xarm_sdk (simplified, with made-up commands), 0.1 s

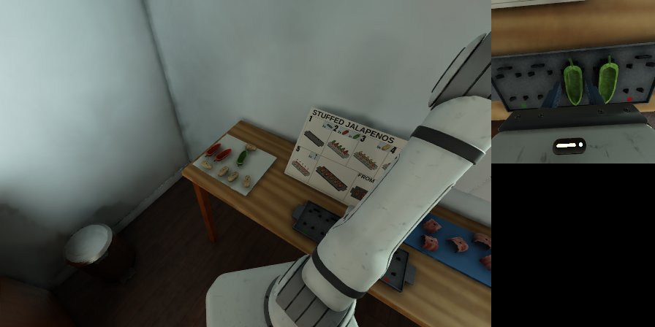R 242 -268 858, 0 0 -100, -69 -73 0, 47. Base. Head -9 48. Camera 1 137 1568, 65 -11 -75, -16 -99 0
arm.set_servo_cartesian([242.3, -268.2, 858.2, -180.0, 0.0, -43.5])
arm.set_gripper_position(362)
base.move(0.0, 0.0, 0.0)
head.move(-9.2, 48.5)

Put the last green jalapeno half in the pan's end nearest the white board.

arm.set_servo_cartesian([259.8, -256.4, 894.9, -180.0, 0.0, -35.8])
